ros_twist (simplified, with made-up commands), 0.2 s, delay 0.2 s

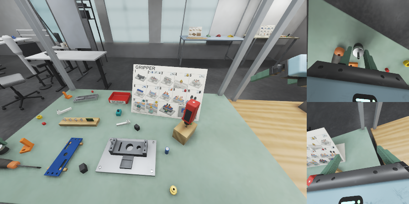R 518 -423 315, 71 -10 -70, -15 -99 0, 110. L 405 687 40, 0 0 -100, 99 17 0, 37. Base. Head 0 40. Camera 192 0 487, 76 0 -64, 0 -100 0

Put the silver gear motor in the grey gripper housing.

right_twist: {linear: {x: 0.000, y: 0.000, z: 0.000}, angular: {x: 0.00, y: 0.00, z: 0.00}}
right_gripper: {position: 0.110}
left_twist: {linear: {x: 0.000, y: 0.001, z: 0.035}, angular: {x: 0.00, y: 0.00, z: 0.00}}
left_gripper: {position: 0.000}
cmd_vel: {linear: {x: 0.000, y: 0.000}, angular: {z: 0.00}}
head: {pan: 0.00, tilt: 0.00}
